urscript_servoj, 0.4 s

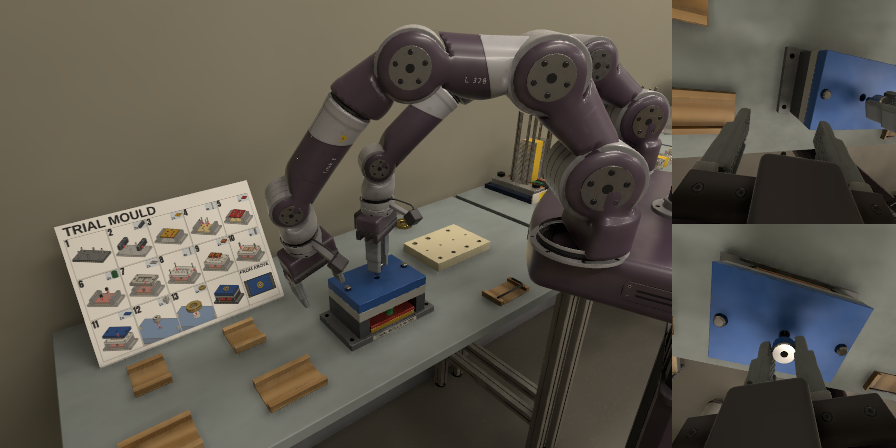R joints -42 48 28 57 0 46 37, 429 151 143, -1 0 -100, 9 -100 0, 25. L joints 27 32 40 72 28 46 -70, 458 310 162, 5 -35 -94, -37 -88 31, 72. Torso joints 860. Base. Camera -5 849 644, 55 -71 -44, -80 -59 -5
servoj([-0.7414, 0.8460, 0.4922, 1.0006, 0.0065, 0.8064, 0.6425]) # right
rq_move(188) # right
servoj([0.4734, 0.5623, 0.7003, 1.2570, 0.4845, 0.8019, -1.2145]) # left
rq_move(61) # left
set_torso([0.860])
set_base([0.000, 0.000, 0.0000])

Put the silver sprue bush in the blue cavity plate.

servoj([-0.7370, 0.8657, 0.4949, 0.9908, 0.0062, 0.7918, 0.6383]) # right
rq_move(215) # right
